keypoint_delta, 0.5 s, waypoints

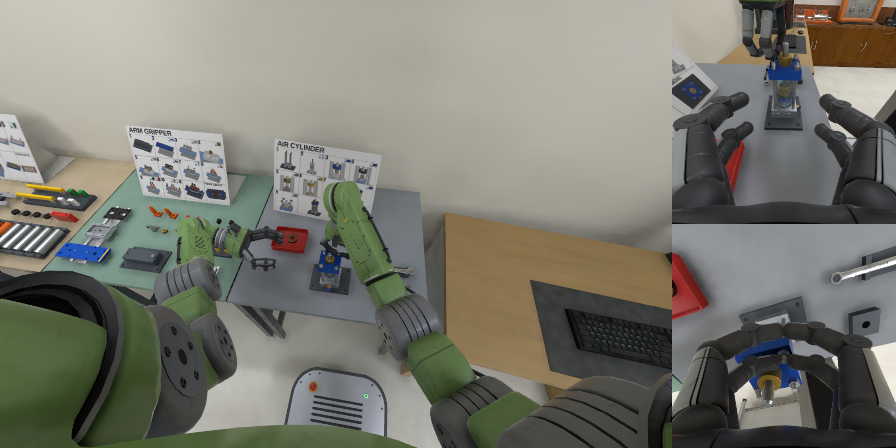R 17 693 395, 0 100 0, 92 0 -40, 0, tips 19 -7 131, 18 7 132, -18 11 131, -18 -13 131. L -192 683 387, 96 26 -14, -14 0 -99, 72, tips 18 44 147, 18 -44 147, -18 -43 147, -18 44 146. Base. Camera 843, 0 81 59, 100 0 0

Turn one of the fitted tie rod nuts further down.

R504501497502500505496500496t500504496i500491494m500488494r500512495 L500500500500500505499500496t500500500i500500500m500500500r500500501 B500500500
